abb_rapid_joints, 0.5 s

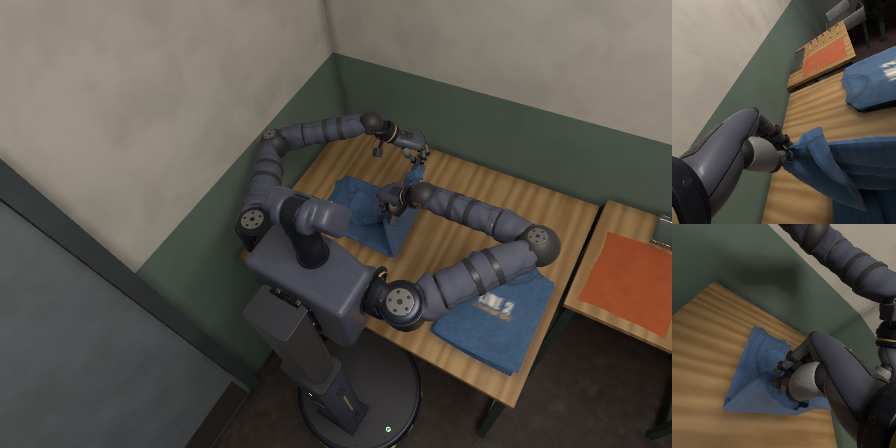R joints 104 42 -102 129 87 -36 12, 378 9 1078, 3 14 -99, 19 97 15, 0, tips 14 34 124, 22 49 125, 3 48 126, -12 47 122, -28 49 109. L joints 87 33 -83 92 92 -47 -7, 587 9 1088, 9 -17 -98, -45 87 -20, 0, tips 14 -39 125, 21 -54 127, 4 -53 128, -13 -47 122, -28 -49 109. Torso joints 743. Base. Camera -276 -457 2243, 38 41 -83, 54 -82 -16
T_ROB_R: MoveAbsJ [103.6,41.6,-102.3,128.8,87.3,-36.1,11.8], vmax, fine, tool0;
T_ROB_R: g_MoveTo 0.0;
T_ROB_R: Set_thumb [14.1,34.4,124.2];
T_ROB_R: Set_index [21.8,49.0,125.3];
T_ROB_R: Set_middle [2.7,48.4,126.0];
T_ROB_R: Set_ring [-12.4,47.0,121.7];
T_ROB_R: Set_little [-27.5,49.0,109.1];
T_ROB_L: MoveAbsJ [86.9,33.5,-82.9,91.8,92.3,-47.4,-6.5], vmax, fine, tool0;
T_ROB_L: g_MoveTo 0.0;
T_ROB_L: Set_thumb [14.2,-38.9,124.9];
T_ROB_L: Set_index [21.0,-54.3,126.7];
T_ROB_L: Set_middle [3.5,-52.6,128.0];
T_ROB_L: Set_ring [-12.7,-47.0,121.9];
T_ROB_L: Set_little [-27.7,-48.7,109.1];
Set_torso [743.5];
Set_base [0.0,0.0,0.0];

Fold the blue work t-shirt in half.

T_ROB_R: MoveAbsJ [103.5,41.5,-102.3,128.7,87.1,-36.0,11.9], vmax, fine, tool0;
T_ROB_R: Set_thumb [21.3,78.4,99.2];
T_ROB_R: Set_index [17.3,23.6,111.1];
T_ROB_R: Set_middle [5.3,35.3,118.1];
T_ROB_R: Set_ring [-12.4,46.9,121.6];
T_ROB_R: Set_little [-27.5,49.3,109.0];
T_ROB_L: MoveAbsJ [86.9,33.4,-82.8,91.5,92.6,-47.7,-6.9], vmax, fine, tool0;
T_ROB_L: Set_thumb [21.2,-84.1,97.1];
T_ROB_L: Set_index [18.7,-25.9,112.2];
T_ROB_L: Set_middle [5.1,-34.1,118.1];
T_ROB_L: Set_ring [-12.7,-47.5,121.9];
T_ROB_L: Set_little [-27.6,-48.7,109.1];
